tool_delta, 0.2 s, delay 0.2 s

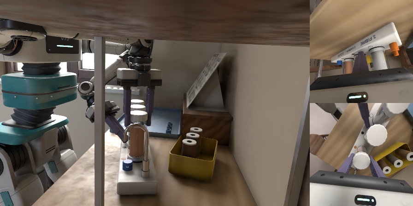R -42 218 692, 0 100 0, 90 0 44, 58. L -94 324 822, 68 61 -42, 52 0 85, 0. Base. Camera 381, 1 21 98, 100 -5 0

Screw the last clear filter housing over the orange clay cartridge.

R499500501500500581490 L502501502500501500500 B500500500
